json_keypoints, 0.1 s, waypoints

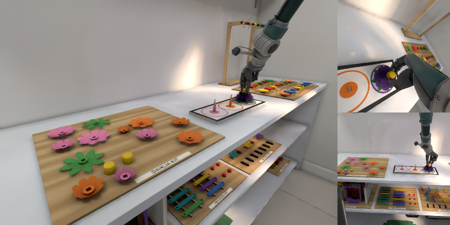R 269 -708 77, 0 0 -100, 50 -87 0, 19, tips 14 29 124, 24 63 125, 5 63 125, -10 40 59, -21 40 53. Base. Camera 100 158 261, 54 -77 -35, -82 -57 -2
{"arm": {"points": [269.0, -707.7, 196.6, 258.9, -691.0, 76.6, 278.4, -724.7, 76.6], "thumb": [14.3, 29.5, 124.4], "index": [24.2, 63.5, 125.4], "middle": [5.5, 63.3, 124.7], "ring": [-9.6, 39.9, 58.8], "little": [-21.2, 40.1, 53.2]}, "base": [0.0, 0.0, 0.000]}

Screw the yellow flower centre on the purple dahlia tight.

{"arm": {"points": [269.6, -708.1, 196.8, 258.0, -688.7, 76.8, 280.4, -727.6, 76.8], "thumb": [14.3, 26.5, 124.3], "index": [24.0, 66.9, 125.5], "middle": [5.5, 66.6, 124.8], "ring": [-9.7, 39.9, 60.2], "little": [-21.0, 39.4, 54.8]}, "base": [-0.4, 0.0, 0.000]}
